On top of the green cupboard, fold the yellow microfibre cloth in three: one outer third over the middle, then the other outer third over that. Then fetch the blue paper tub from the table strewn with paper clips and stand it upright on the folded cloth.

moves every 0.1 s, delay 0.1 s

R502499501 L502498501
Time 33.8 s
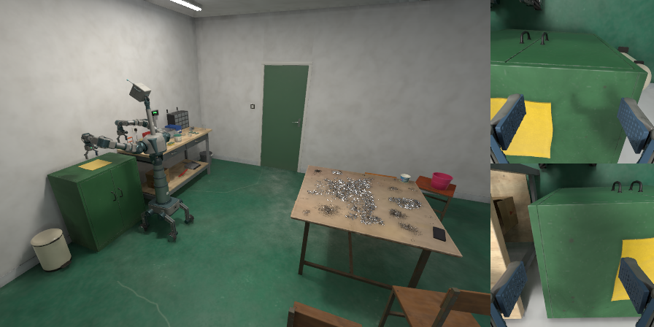C524 R139715890501600500465500406096e190673951 L114724783501600500464500407096e180669738

B501503500
B503512500
B507523500
B510534500
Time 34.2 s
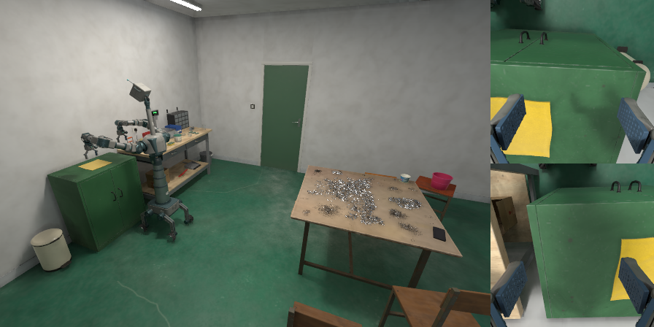C524 R138715889500600499465499406096e189673949 L113723782500600499464499407096e179669736

L497503492 B513544499
B515552499
B517557500
B517560500
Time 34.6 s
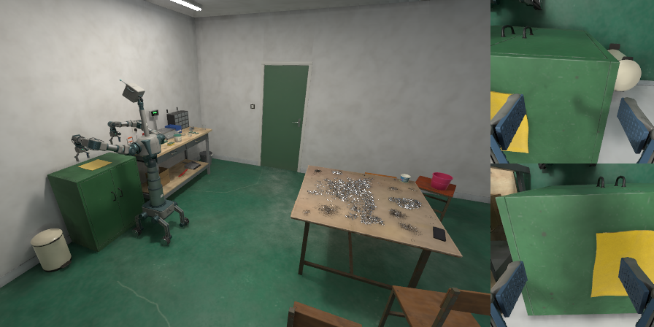C524 R124715871501600500465500406096e177673933 L099723764501600500464500407096e167670721

B518562500
R502498502 B518560500
B517557499
B515552499
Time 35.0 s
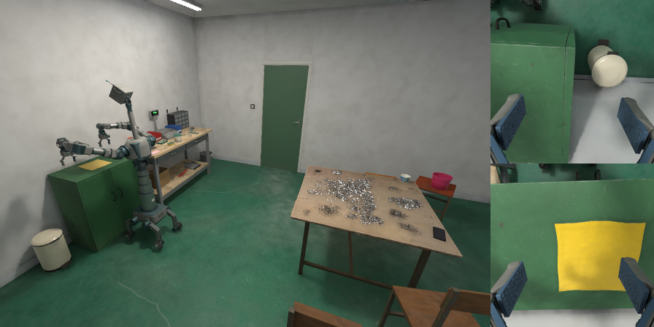C524 R107715848501600500465500406096e161673911 L082724740501600500464500407096e150670699

B514546500
B511537500
B508527500
B504515500
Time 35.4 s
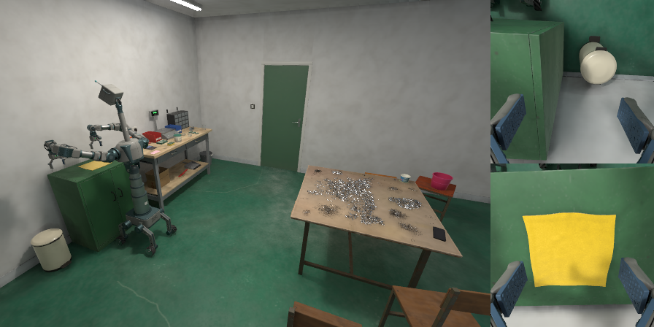C524 R095715832501600500465501407096e149673896 L070724725501600500464501407096e137669683

hold
hold
hold
hold
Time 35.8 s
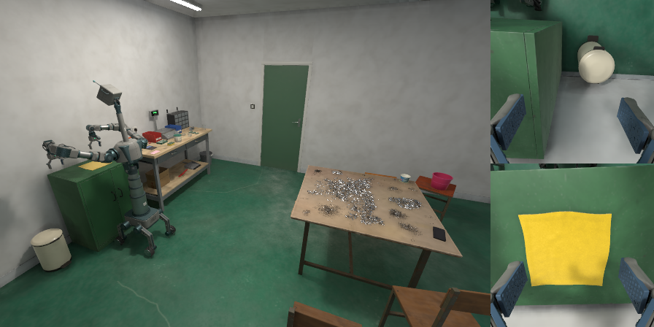C524 R094715831501600500465500406096e147673894 L069724724501600500464500407096e135668680

hold
hold
hold
hold
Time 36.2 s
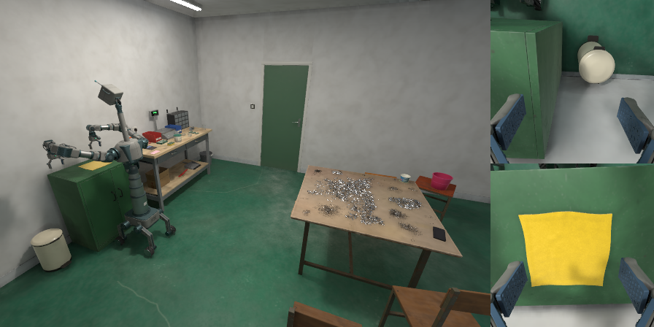C524 R094715831501600500465500406096e146673892 L069724724501600500464500407096e135669680

hold
hold
R505505510500508500493 L502498502500500500460 B500500500
R508512519500517500479 L502498501500500500460
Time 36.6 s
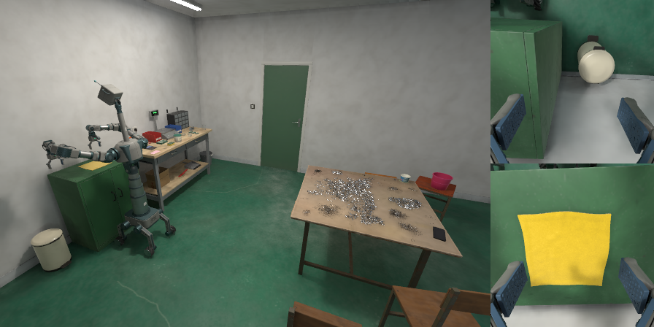C524 R094715831501600500463500407096e146673892 L069724724501600500464500407096e135669679

R511519527500525500500 L502498500500500500460
R512524532500530500481 L502498500500500500460
R512526532500533500500 L502498501500500500463
R512526529500534500480
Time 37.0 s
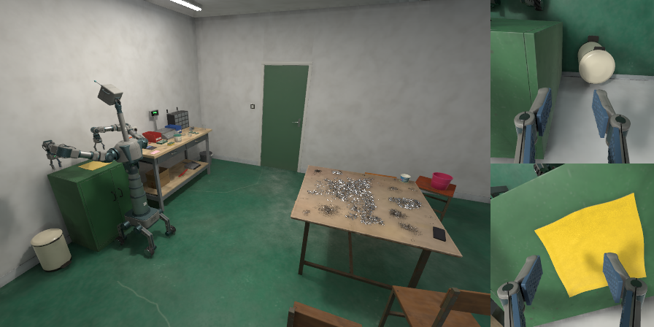C524 R098725843501600500430500429062e151676902 L069724724501600500464501407039e135669679

R510526526500533500500e513507519
R509527523500533500481e512506516
R508526520500534501500
R507526517500534501490
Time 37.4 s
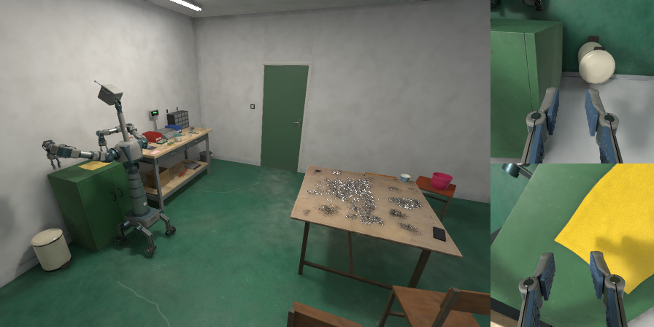C524 R102738854500600500404500473034e157679912 L069724724501600500464501407030e135670679

R506526514500533500500
R506527512500533500500
R504525509500530500500
R503522506500524500500e499507502
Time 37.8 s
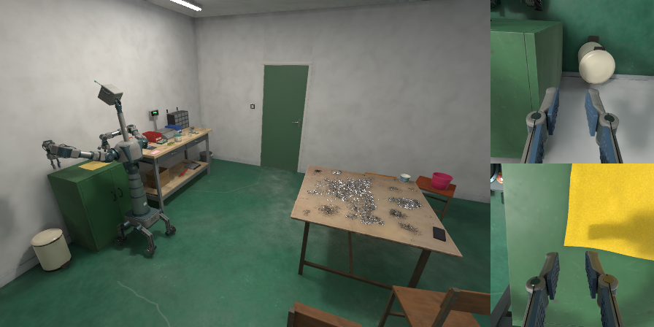C524 R104750860500600500403500523030e161684916 L069724724501600500464501407030e135670679

R503519503500514500500e498504500
R502516502e497507500
R502509501
hold
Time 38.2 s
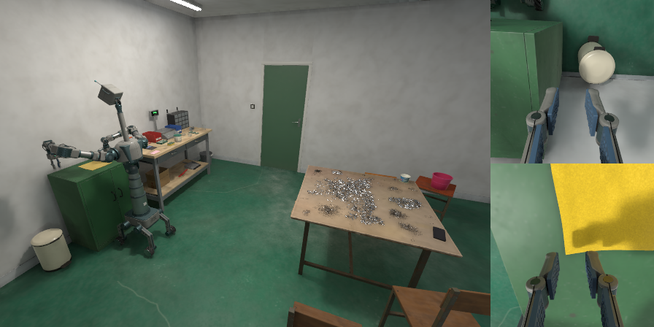C524 R105758861501600500408501539030e160686917 L069724724501600500464501407030e135670679

hold
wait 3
R502497501 L502497501
L503496501
hold
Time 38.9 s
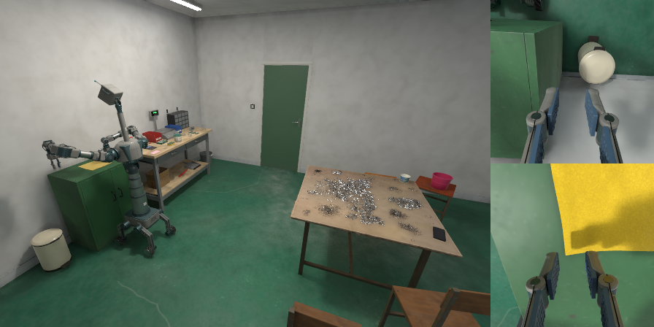C524 R105758861500600500408500539030e160687917 L069724724501600500464501407030e135669679

hold
hold
hold
L502499499
L503501497501500500500
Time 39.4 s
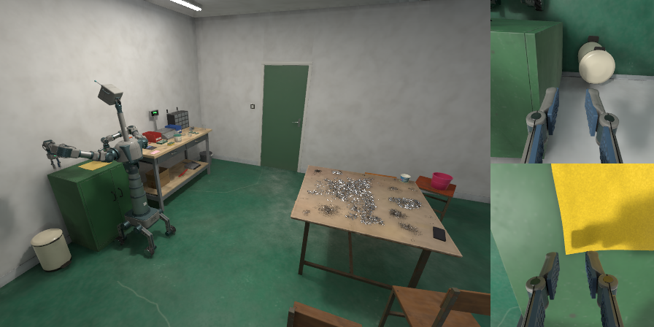C524 R105758861500600500408500539030e160687917 L069723724501600500464501407030e135669679

L503503494502499500500
L503506492504499500500e504509493
L504508490505499500500e505512492
L505512490506500500500e505517490
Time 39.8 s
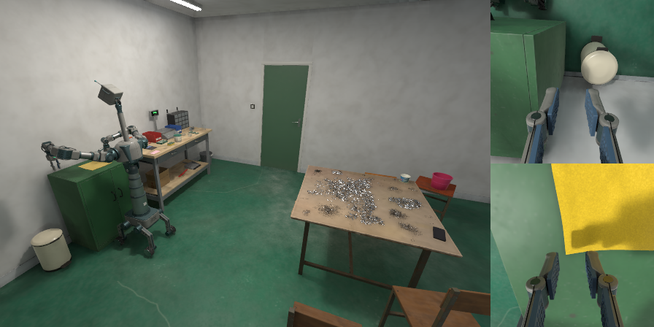C524 R105758861500600500408500539030e160687917 L070726721501600505464505407030e137673676

L505516491507500499500e504522489
L505519493508501499500e504525489
L505523497509502499500e502529490
L505526503509503499500e499535491
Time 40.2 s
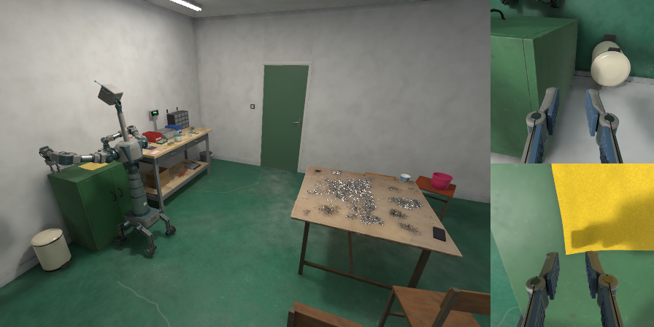C524 R105758861500600500408500539030e160687917 L071734718503599517463517408030e140683671

L504528510510505499500e496539493
L504529519511507499500e492539497
L503530528512509499500e487542500
L502529537512512499500e481547506
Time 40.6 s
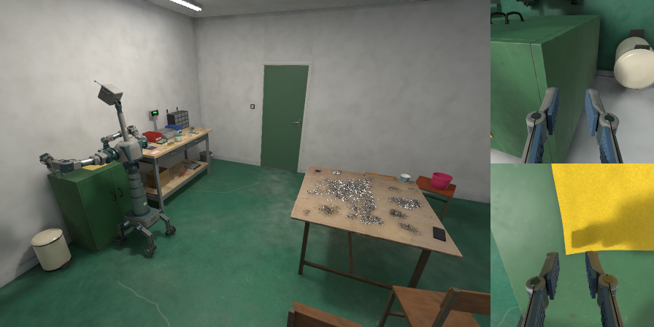C524 R105758861500600500408500539030e160687917 L072747724507594532456532416030e139697668

L501525547511515500500e475545512
L501521555510517501500e471539518
L502515562509519503500e466532524
L504511566508520504500e465526528
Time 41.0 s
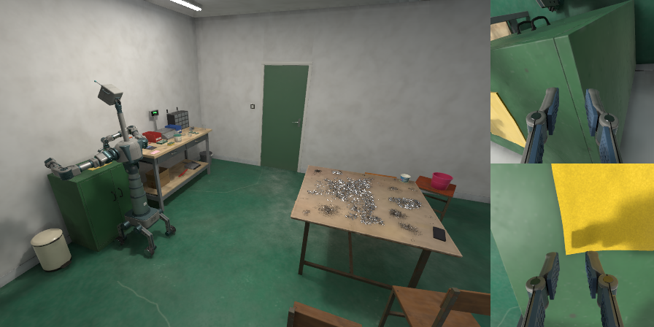C524 R105758861500600500408500539030e160687917 L072758745517588545438545435030e129716672

L506506569507522505500e462518533
L509500569505523506500e461510537
L511496566503524507500e461501540
L513493563501524509500e463494542
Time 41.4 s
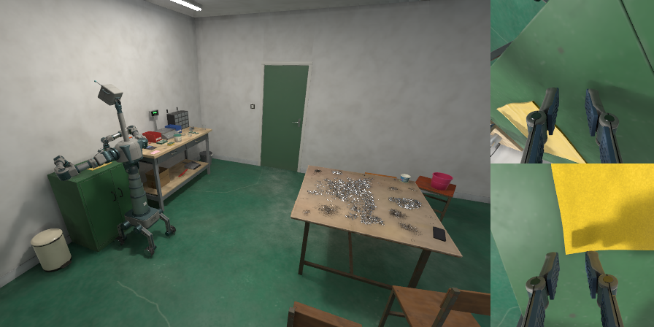C524 R105758861500600500408500539030e160687917 L075761775526586544417543464030e113724686

L515492557499524510500e466487543
L516491550497523511500e470481542
L515491543496521511500e474476542
L514491537495520512500e479472539
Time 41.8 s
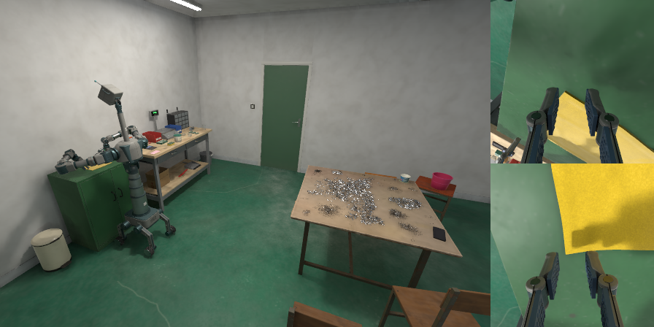C524 R105758861500600500408500539030e160687917 L081758798527591531404529496030e098718705

L511492530494519512500e484469536
L509493523493517511500e488470533
L507493518493515511500e492469530
L505493514493513511500e494472528
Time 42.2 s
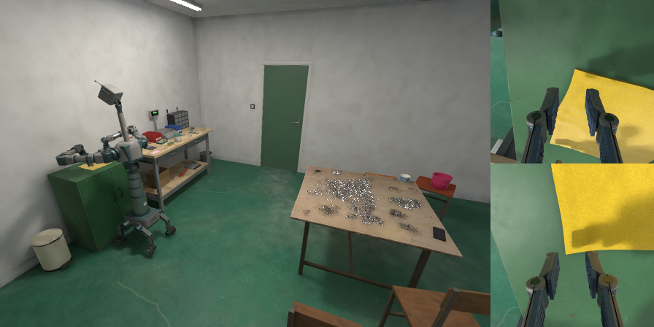C524 R105758861500600500408500539030e160687917 L084756809519597518403515518030e091705721

L503493510493511510500e497474525
L502496506494508508500e499478521
L500494504495507507500e501479515
L500496502496505505500e501486512
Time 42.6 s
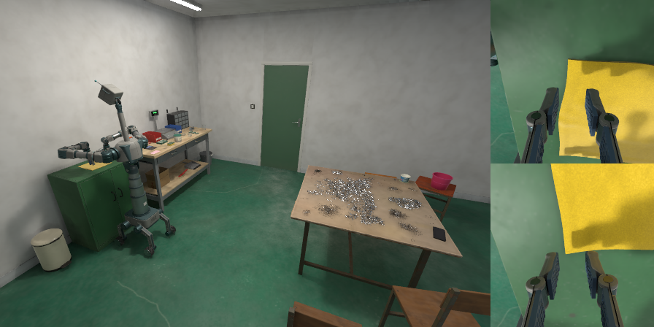C524 R105758861500600500408500539030e160686917 L085754814505600504406503535030e090693731

R501498500 L500496501497503504500e500492511
L500497500498502502500e500495506
hold
hold
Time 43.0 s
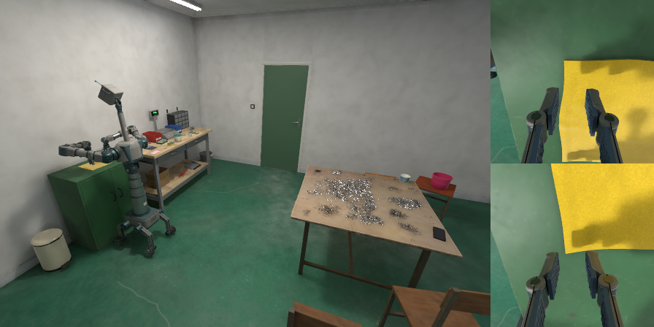C524 R105758861500600500408500539030e160687917 L085753814500600500408500539030e090688735

L501498500
hold
R501499499 L501500500
R498503498 L498507498
R495509498 L496516497
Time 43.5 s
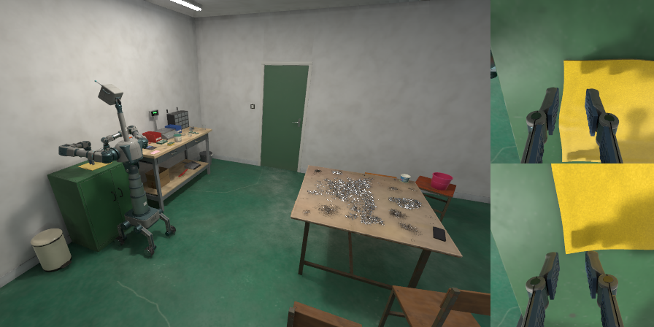C524 R105758861500600500408500539030e160687917 L085753814500600500408500539030e090688735

R494515497 L496525498500499501500
R495518497500499501500 L498529499
R498514498 L500522499
R501509499 L501514499
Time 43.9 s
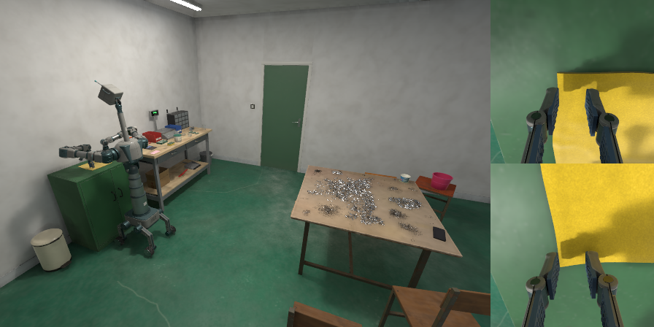C524 R102765860500600500408500538030e157690916 L083763813500600500408500538030e089693736

R501504500 L502507499
R501502500 L501503500
R501501500 L501501500
R501501500
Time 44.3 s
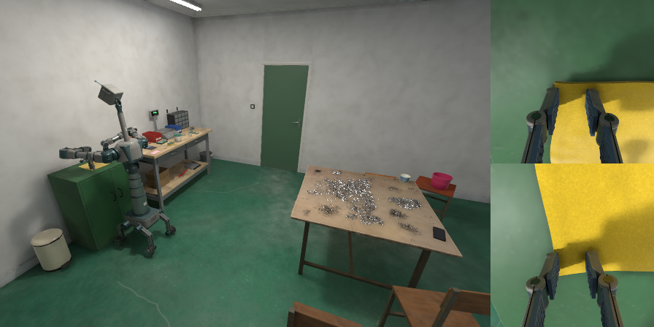C524 R102768860500600500408500538030e157692916 L083768813500600500408500538030e089696736

R501501500
hold
hold
hold
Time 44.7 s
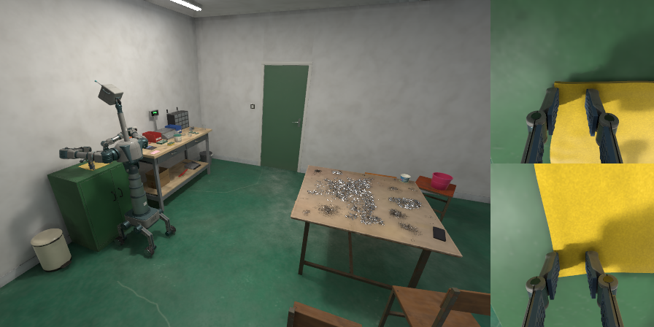C524 R102769860499600500408499538030e157692916 L083768813499600500408499538030e089696736

hold
R501500500
R501501500
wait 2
R500501500500500500490 L501501500500500500490
R499501501500500500490 L499501500500500500490
R498501501500500500490 L498501501500500499490
R497501502500500499490 L497501501500500499490
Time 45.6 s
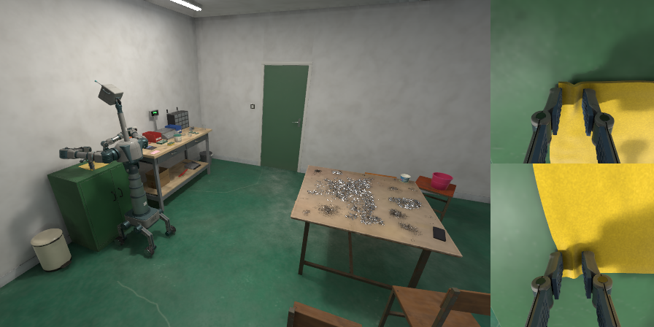C524 R102769860499600500408499538020e157692916 L082768813499600500408499538020e089696736

R496501502500500499492 L496501502500500500491
R496501502500500500495 L496501502500500500495
R496501502 L496500501
hold
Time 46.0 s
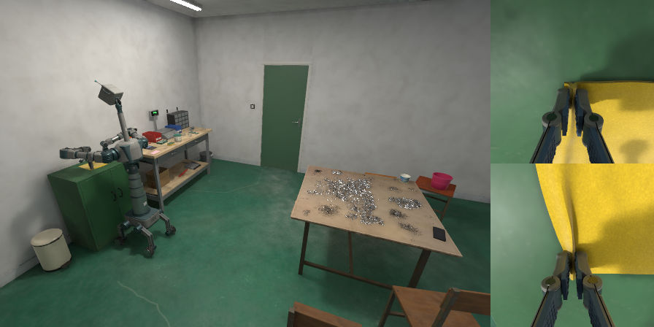C524 R100769861500600500408500538004e156693915 L081768814500600500408500539004e089696737

L499501500
L500501500
R500501500501500500490
hold
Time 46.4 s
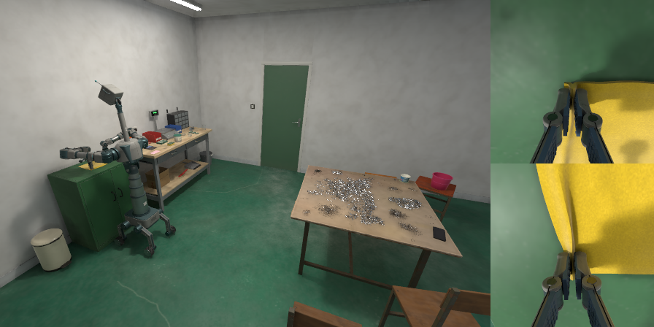C524 R099769861500600500408500538004e156693915 L080768814500600500408500539004e089696737

hold
R498494501499500500500 L498495500
R494488503 L494488501
R491482504 L491482503
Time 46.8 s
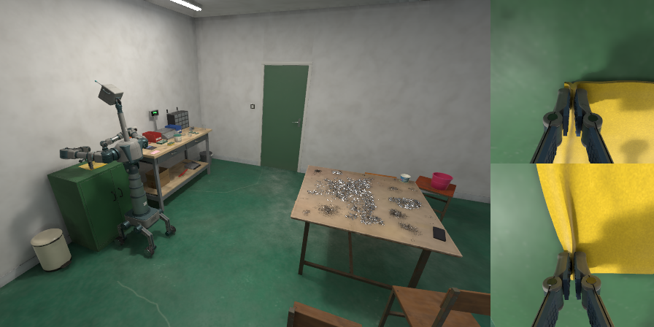C524 R099768861500600500408500539004e156693915 L080767814500600500408500539004e089696737

R489479504 L489480505
R486481506 L486480506
R483484507 L483484507
R481491508 L481492507
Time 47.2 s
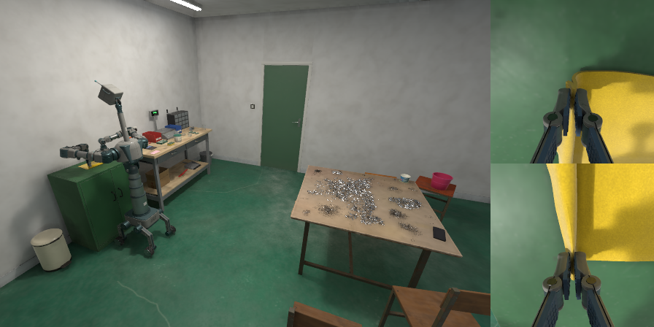C524 R094761864500600500408500539004e155690914 L074760817500600500408500538004e089694739

R481499508 L481499507
R484506507 L483506507
R486509506 L486510506e499505514
R489511505 L489512504
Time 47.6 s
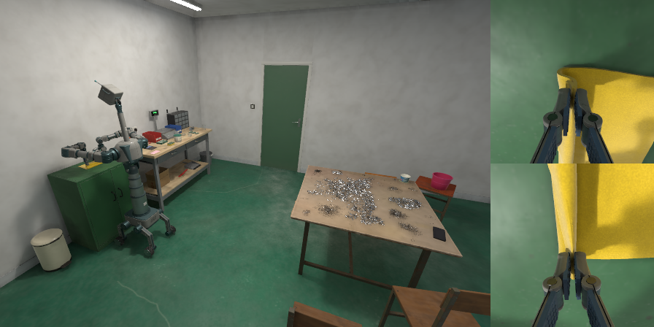C524 R086759867500600499408501539004e152692911 L067758820500600500408500539004e088695744

R492511504 L493510503
R497507502 L497506501
R500501501500500501526 L499501500500500500525
hold
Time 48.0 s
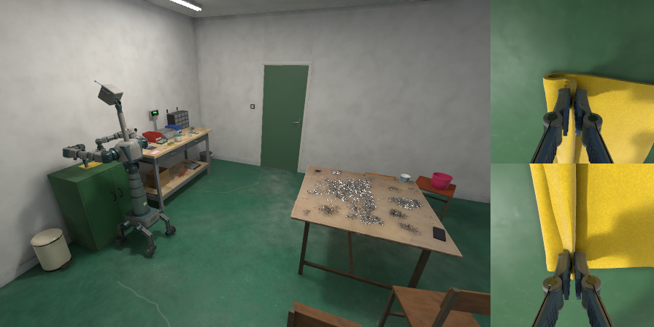C524 R081765869500600500408500539004e150695909 L062764822500600500408500539004e088697747

hold
R501499499
R500499500 L500499500
R493499502 L494499503
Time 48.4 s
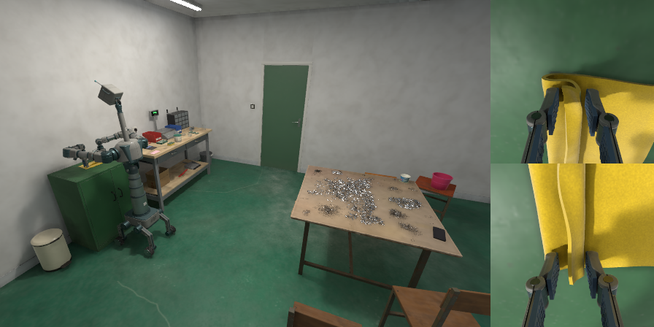C524 R081765869500600499408500539030e150695909 L062764822501600500408500538029e088697747

R485498506 L486499506
R477497510 L476498509
R471495513 L471496511
R471493512 L471494512
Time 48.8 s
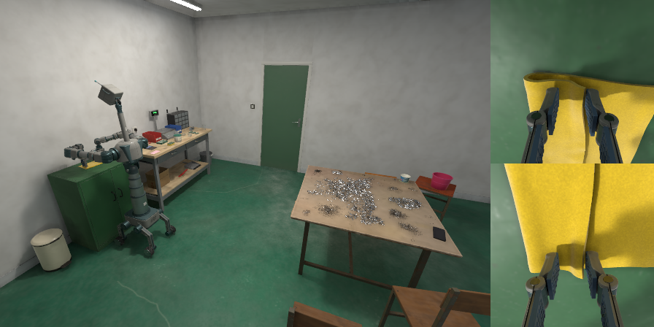C524 R074764872500600499408500539030e147696906 L055764825501600500408501538029e088699752

R474491511 L474492511
R475490511 L476491510
R476490511 L477491510
R483492508 L482493508
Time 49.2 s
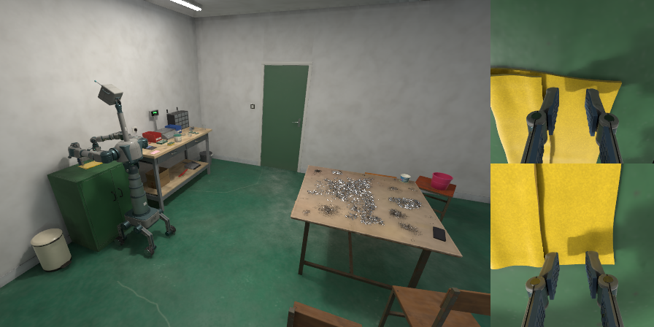C524 R062762877500600499408501539030e140699896 L042761830501600500408501539029e090701765

R490494505 L490495504
R497496502 L497497501
hold
hold
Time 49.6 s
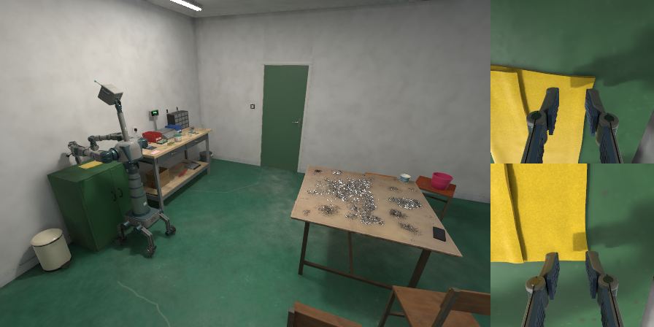C524 R056760880500600499408500539030e137700888 L036759833501600500408501539029e092703775

hold
hold
hold
L503498498
R503498498 L503498497
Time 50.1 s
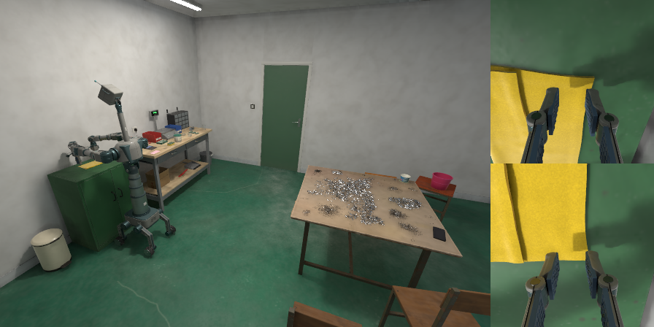C524 R056760880500600499408500539030e137700889 L036759833500600500408500539029e092703774

hold
hold
hold
R503502500 L503501500
R503506500501501500500 L502505503
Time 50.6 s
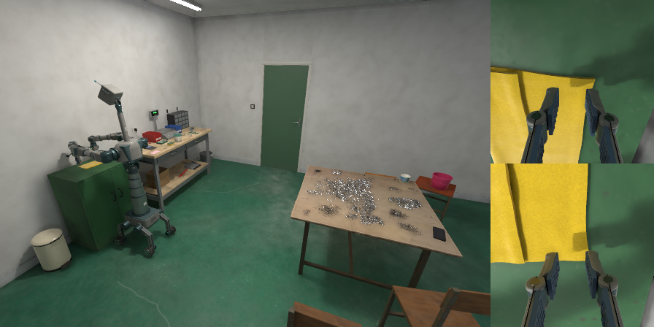C524 R056760879500600499408500539030e137700889 L036759832500600500408500539029e092702774

R503511501 L501510504500501500500
R503515501500502500500 L501515504499502501500
R503515501500502500500 L502515503500502501500
R503511500 L503511500
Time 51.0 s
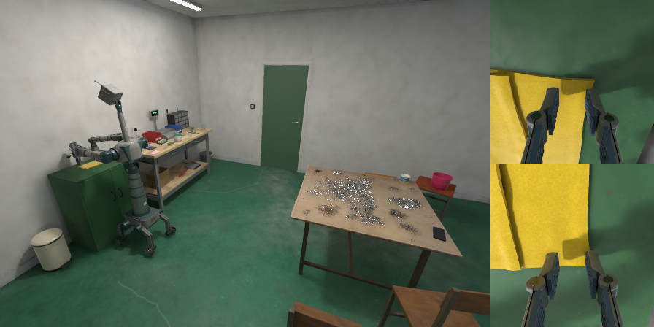C524 R056765880500600500408500540030e137702889 L036764834500600500408500540029e093706778

R503507499500501500500 L502506498500501500500
R503503499 L502504498
R502502499 L503503498
R501502499 L503502498
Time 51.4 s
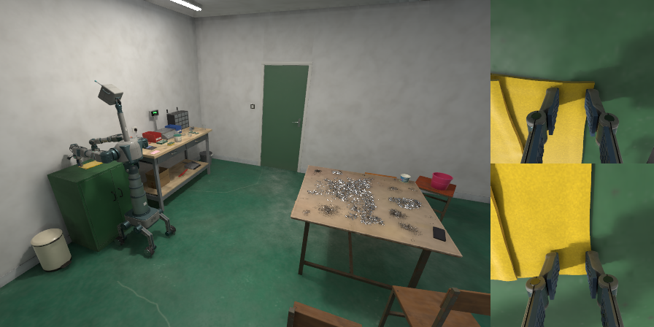C524 R057769880500600500409500542030e137705889 L036767835500600500409500542029e094708779

hold
hold
R502502499500500500490 L503502498500500500490
R504502498500500500490 L505501497500500500490
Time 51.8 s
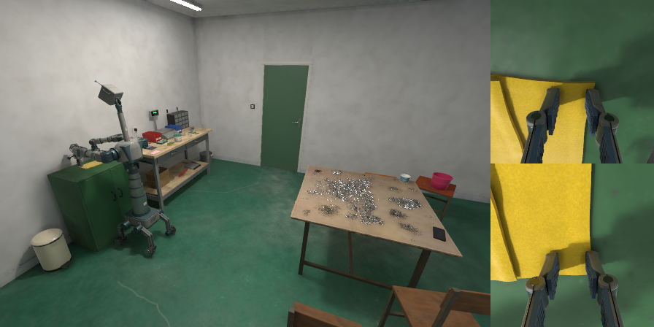C524 R057769880500600500409500542030e136705889 L036767835500600500409500542029e094708779

R506501497500500500490 L506501497500500500490
R506501498500500500490 L506502497500500500490
R506501498500499500490 L506501497500500500491
R506501497500500499491 L506501496500500500494
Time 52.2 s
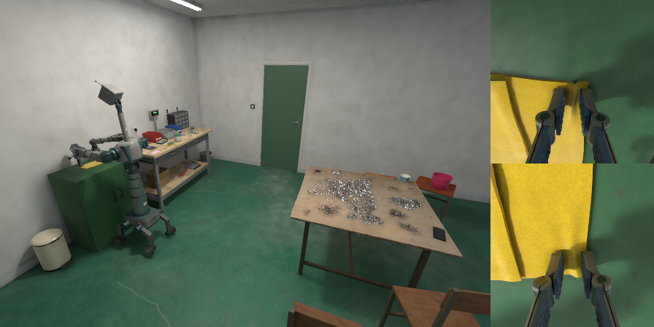C524 R058769879500600500409500542020e138704891 L037767834499600500409499541016e092707775

R505501498500500499495 L505501497500500499495
hold
L503501498
hold
